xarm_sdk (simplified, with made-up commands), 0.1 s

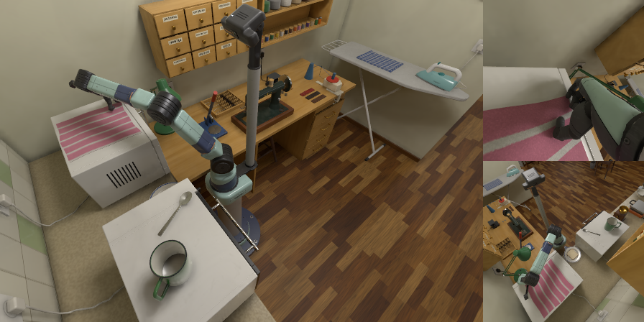R 306 -520 9, 0 0 -100, -72 -70 0, 28, tips 16 17 106, 16 77 107, 6 43 74, -10 40 66, -21 39 59. Camera 391 637 711, -40 -51 -77, -79 62 0
arm.set_servo_cartesian([305.5, -520.1, 8.7, -179.9, -0.1, -45.7])
arm.set_gripper_position(246)
arm.move_thumb(16.0, 17.3, 106.4)
arm.move_index(16.1, 76.9, 107.4)
arm.move_middle(6.0, 43.4, 74.4)
arm.move_ring(-9.7, 40.2, 66.0)
arm.move_little(-21.2, 39.2, 59.3)

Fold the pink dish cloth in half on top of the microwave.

arm.set_servo_cartesian([305.2, -520.8, 3.3, -180.0, -0.1, -45.7])
arm.move_thumb(16.6, 17.0, 106.1)
arm.move_index(16.5, 76.6, 107.4)
arm.move_middle(6.0, 43.4, 74.5)
arm.move_ring(-9.8, 40.1, 66.5)
arm.move_little(-20.6, 39.2, 59.4)
